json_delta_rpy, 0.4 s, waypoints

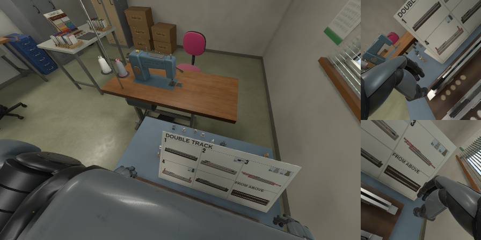R 155 -355 129, 0 0 -100, 100 -9 0, 29, tips 17 24 123, 26 69 125, 6 70 124, -13 40 66. L 145 275 120, 3 3 -100, -98 21 -2, 29, tips 16 -24 123, 26 -70 124, 6 -69 124, -13 -40 66. Base. Camera 120 21 736, 56 17 -81, 29 -96 0

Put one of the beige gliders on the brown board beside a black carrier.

{"right": {"position": {"x": 0.0, "y": 0.0, "z": 0.1}, "thumb": {"thumb_x": 0.1, "thumb_y": 0.1, "thumb_z": 0.0}, "index": {"index_x": -0.3, "index_y": -0.2, "index_z": 0.1}, "middle": {"middle_x": 0.0, "middle_y": 0.1, "middle_z": 0.0}, "ring": {"ring_x": -0.2, "ring_y": -0.2, "ring_z": -0.1}}, "left": {"position": {"x": 161.5, "y": 35.3, "z": 8.3}, "rotation": {"roll": 0.4, "pitch": 5.1, "yaw": -21.7}, "thumb": {"thumb_x": 0.0, "thumb_y": -0.1, "thumb_z": 0.0}, "index": {"index_x": -0.4, "index_y": 0.7, "index_z": 0.0}, "middle": {"middle_x": 0.0, "middle_y": 0.5, "middle_z": -0.1}, "ring": {"ring_x": -0.2, "ring_y": -0.1, "ring_z": -0.3}}}
